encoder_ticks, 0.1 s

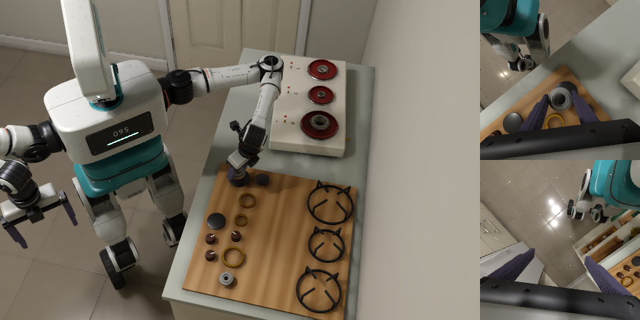R joints -6 130 30 116 -45 89 -141, 330 -291 283, 0 0 -100, 0 100 0, 128. L joints 89 79 -88 124 -75 99 -118, 285 322 86, -27 -8 -96, -27 96 -1, 57. Torso joints 355. Base. Camera 1138 -163 1452, -52 30 -80, 50 87 0
1980,3530,2394,3373,1537,3057,447,128,3060,2945,1049,3458,1198,3171,708,57,355,0,0,2048

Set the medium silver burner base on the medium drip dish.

1980,3531,2394,3373,1536,3056,447,128,3062,3078,1068,3457,1218,3181,755,49,355,0,0,2048
